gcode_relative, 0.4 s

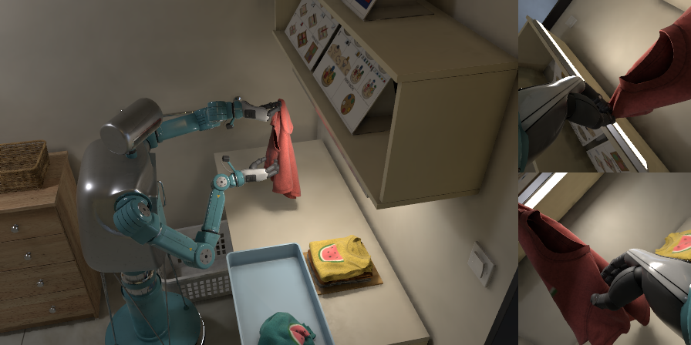R 591 57 294, 67 75 0, 75 -67 0, 34, tips 16 22 124, 21 71 126, 4 71 125. L 625 63 535, 85 53 0, -53 85 1, 0, tips 15 -36 125, 23 -49 125, 3 -50 126. Base. Camera 289 -1435 1378, 14 79 -60, 98 -19 -3

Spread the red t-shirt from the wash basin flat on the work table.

T1 G91 G1 X3.0 Y-0.2 Z-0.3 A0.0 B0.0 C0.0 S26.0
T1 M100 (thumb) 0.1 6.6 -1.0
T1 M100 (index) 0.0 -5.6 -1.0
T1 M100 (middle) 0.0 -2.3 0.0
